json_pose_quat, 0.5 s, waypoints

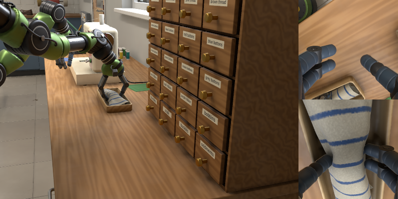R 576 269 30, 0 0 -100, -100 -2 0, 43, tips 0 -30 145, 12 30 146, -12 30 146. L 404 441 136, 0 0 -100, 57 82 0, 33, tips 0 26 146, 12 -25 147, -12 -25 146. Base. Camera 340 -989 426, 28 91 -31, 96 -29 1
{"right": {"position": [0.576, 0.269, 0.030], "rotation": [0.001, -0.714, 0.700, 0.002], "gripper": 0.043, "thumb": [0.000, -0.030, 0.145], "index": [0.012, 0.030, 0.146], "middle": [-0.012, 0.030, 0.146]}, "left": {"position": [0.404, 0.441, 0.136], "rotation": [0.000, -0.300, -0.954, 0.002], "gripper": 0.033, "thumb": [0.000, 0.026, 0.146], "index": [0.012, -0.025, 0.147], "middle": [-0.012, -0.025, 0.146]}, "base": [0.000, 0.000, 0.000]}

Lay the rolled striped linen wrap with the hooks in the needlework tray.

{"right": {"position": [0.575, 0.269, 0.048], "rotation": [0.002, -0.713, 0.701, 0.001], "gripper": 0.074, "thumb": [0.000, -0.045, 0.145], "index": [0.012, 0.045, 0.146], "middle": [-0.012, 0.045, 0.146]}, "left": {"rotation": [0.000, -0.301, -0.954, 0.001], "index": [0.012, -0.025, 0.146]}}
